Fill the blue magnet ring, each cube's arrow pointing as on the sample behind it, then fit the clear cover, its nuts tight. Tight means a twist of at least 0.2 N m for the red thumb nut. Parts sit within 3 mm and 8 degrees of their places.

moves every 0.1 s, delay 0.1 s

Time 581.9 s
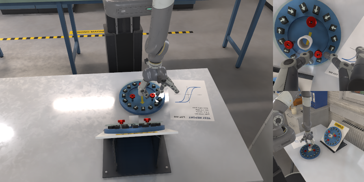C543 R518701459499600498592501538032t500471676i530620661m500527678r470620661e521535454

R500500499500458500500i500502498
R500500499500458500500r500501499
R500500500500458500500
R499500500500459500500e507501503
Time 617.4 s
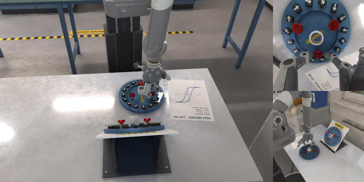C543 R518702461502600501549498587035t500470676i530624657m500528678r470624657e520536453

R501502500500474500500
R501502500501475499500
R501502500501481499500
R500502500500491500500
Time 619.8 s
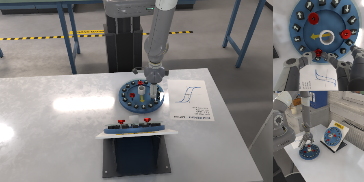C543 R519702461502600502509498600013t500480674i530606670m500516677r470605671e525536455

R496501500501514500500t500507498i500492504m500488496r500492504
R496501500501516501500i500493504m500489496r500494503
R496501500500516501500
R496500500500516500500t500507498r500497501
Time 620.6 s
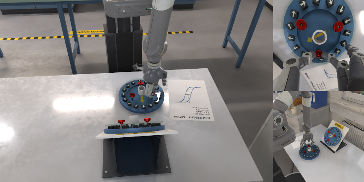C543 R518702461503600501542498591015t500480675i530595677m500518677r470594676e522536454

hold
Rt500503499i500502499m500494498r500502499
Rt500499500i500504498m500500501r500504498
Rt500497500i500505497m500502500r500505498
Rt500496500i500504498m500503500r500504498
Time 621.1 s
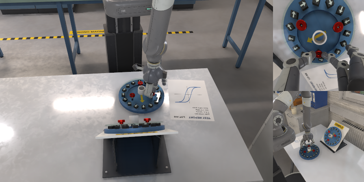C543 R518702461502600501542498591017t500479675i530596676m500520678r470595676e522536454

Rt500493501i500508496m500506500r500508496
Rt500494501i500515491m500505500r500515491
Rt500495501i500516490r500516490
Rt500496501i500516489m500502500r500515490
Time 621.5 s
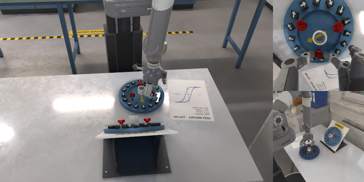C543 R518702461502600501542498591028t500474675i530605671m500525678r470605671e522536454

R501501500500498500500i500512491r500512492
R501500501499494500500i500508493r500509493
R500500501498491501500r500506495
R499500501498491501500i500502498
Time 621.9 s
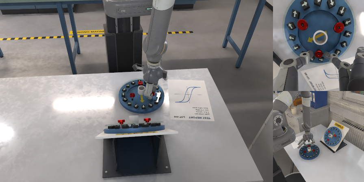C543 R518702461502600500539499592033t500471676i530622659m500527678r470621660e523536455

R499500501499493500500
Ri500503497
Ri500505496
hold
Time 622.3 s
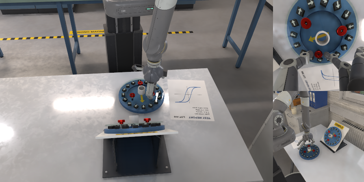C543 R518702461502600499529501596033t500471676i530621660m500527678r470624657e526536456

hold
Ri500501499
R500499500
hold
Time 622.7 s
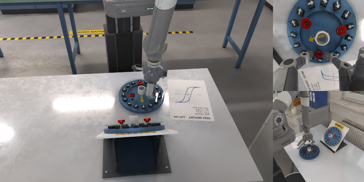C543 R518702461502600499529501596033t500471676i530625657m500527678r470624657e526536456

hold
hold
Rt500505500m500495500
hold
Rt500505500m500495500
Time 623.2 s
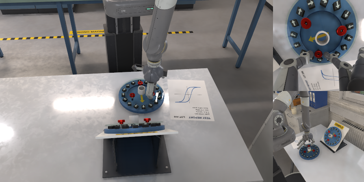C543 R518702461502600499529501596029t500472676i530625657m500525678r470624657e526536456

Rt500505500m500495500
Rt500505499i500499501m500492498r500499501
Rt500513495i500495504m500479491r500494505
Rt500521491i500493506m500468484r500493506
Rt500518492i500493506m500472487r500492506
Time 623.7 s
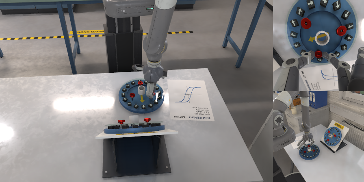C543 R518702461502600499529501596021t500477676i530622659m500521678r470621660e526536456

R500499500t500517494i500492506m500473489r500492506
Rt500517494i500492506m500474489r500492506
Ri500492506r500492505
Ri500492505r500492505
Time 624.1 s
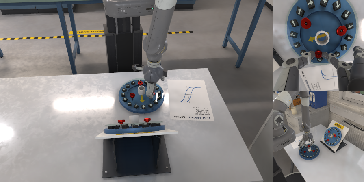C543 R518702461502600499529501596020t500477675i530613667m500520677r470612667e526536456

Rt500516494i500492505m500475490r500492505
Rm500476490r500492505
Rt500515494i500494503r500492505
R500498500i500495503r500494503
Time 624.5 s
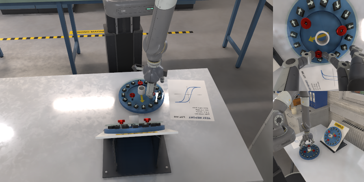C543 R518702461502600499529501596020t500477675i530605672m500520678r470602673e526536456

hold
Ri500496502m500477491
Ri500498501r500498501
Rr500497501
Rt500514495i500498500
R500499500500505500500i500498500
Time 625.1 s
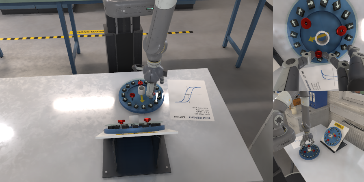C543 R518702461502600499529501596020t500477675i530599675m500521678r470596676e526536456

R500499500500509500500i500498501m500478491
R500499500500511500500i500498501
R501499501499511500500
R501499501499507500500
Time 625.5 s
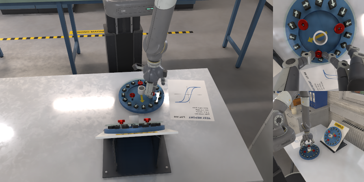C543 R518702461502600499540500592020t500477675i530596676m500521678r470594676e525536456

hold
Rt500513495m500479492
Rm500480492
Rt500516494i500501499m500476490r500501499
Rt500525489i500502499m500464481r500502499
R499499501t500527488i500501499m500461479
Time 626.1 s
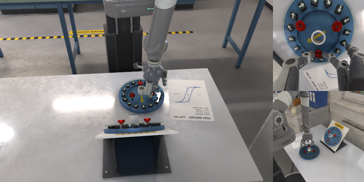C543 R518702461501600498545501589020t500477676i530595676m500520678r470595676e526536456

Rt500528487m500460478r500501500
Ri500499501r500499501
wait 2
R499499501501505501500
R499499501501509500500
R499499501500511500500
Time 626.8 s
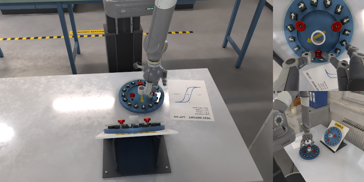C543 R518702461501600498547501588019t500477675i530595676m500520677r470595676e526536456

R499499501500511500500
R499499501500507500500
hold
hold
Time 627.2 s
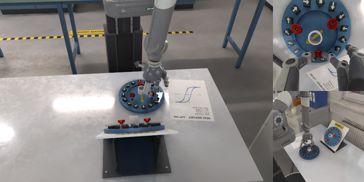C543 R518702461501600498558501582019t500477675i530595676m500520677r470595676e525536455

R499499501500505500500
R499500501500509500500
R499500501500510500500
R499499501500510500500
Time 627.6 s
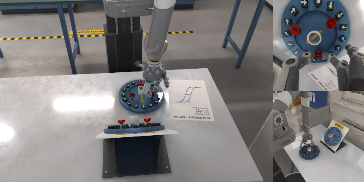C543 R518702461501600498562501578019t500477675i530595676m500520677r470595676e524536455

R499499501500507500500
hold
hold
R499500501501505500500
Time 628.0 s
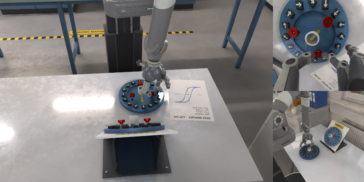C543 R518702461501600498569501573019t500477675i530595676m500520677r470595676e524536455

R499500501501509500500
R499499501500511500500
R500499501500510501500
R500500501500507500500
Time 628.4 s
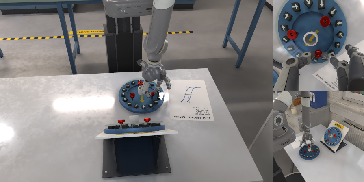C543 R518702461501600498575501566019t500477675i530595676m500520677r470595676e523535454

hold
hold
hold
Rt500515495m500479492
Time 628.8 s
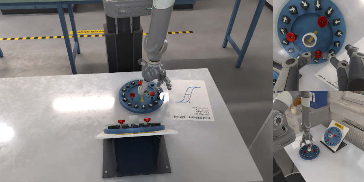C543 R518702462500600498578501562019t500477675i530595676m500520677r470595676e523536454

R501500499500501500500t500501500m500499500
Rt500498500m500501500
Rt500497500m500502500
Rt500497499m500503499
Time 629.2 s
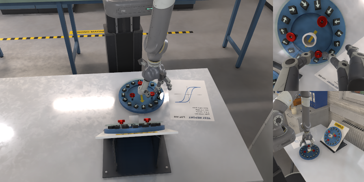C543 R518702462500600498579501562024t500474676i530595676m500522678r470595676e523535454

R500500500t500495500i500508496m500506500r500508496
Rt500495500i500517491r500517491
Rt500497500i500518489r500517490
Rt500499500i500515490r500516490
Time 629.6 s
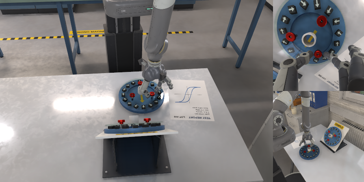C543 R518702462500600498579501562034t500470676i530606671m500527678r470606671e523535454

Ri500511492r500511491
R500496500i500511491r500511491
R500490500i500508493r500508493
R500484499
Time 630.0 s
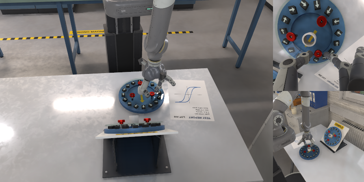C543 R518700462500600498579501562035t500469676i530621660m500528678r470620660e522535455

R500480499i500503497
R499483500
R500491499r500501499
R500498500i500503497
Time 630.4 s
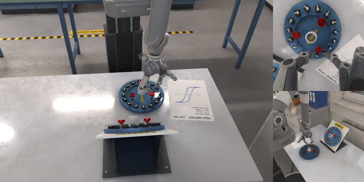C543 R518693461501600498579501562035t500469676i530619662m500528678r470624657e520527459

hold
Ri500503497
Ri500506494
R501498500t500496500m500505500
R505487499t500487500m500513500
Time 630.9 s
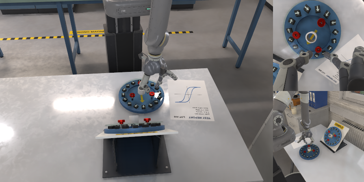C543 R518693461500600498579501562035t500469676i530618663m500528678r470624657e520527459

R510476499t500479500m500521500
R520474499t500474500m500526500
R530478497t500472500m500528500
R534484495t500474500m500528500
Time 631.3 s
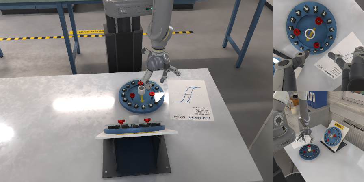C543 R523685461501600498579501562071t500452676i530619662m500547678r470624657e521518466

R533487496t500471500m500528500
R531489497t500472500m500523500
R529491496t500482501m500518499
R526493497m500509499e515498515
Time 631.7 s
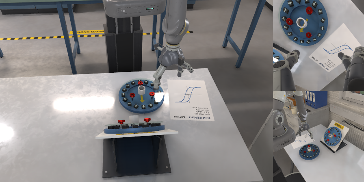C543 R537678459500600498579501561138t500420677i530619662m500581679r470625657e528514475

R523494498t500494499e513499514
R521495499e510500510
R519496498
R516496498
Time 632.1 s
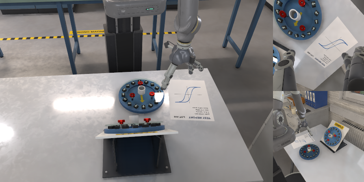C543 R548676458500600498579501561152t500409677i530619662m500590678r470625657e533513481

R514496498
R508497499
hold
hold
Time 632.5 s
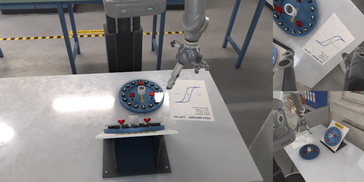C543 R554674458500600498579501561152t500407676i530619662m500590678r470625657e536513484

hold
hold
hold
hold
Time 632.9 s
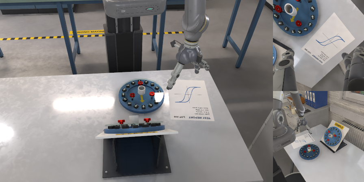C543 R554674458500600498579501561152t500407676i530619662m500590678r470625657e536513484

hold
hold
hold
hold
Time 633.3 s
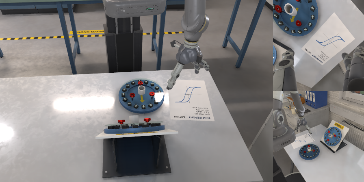C543 R554674458500600498579501561152t500407676i530619662m500590678r470625657e536513484

done
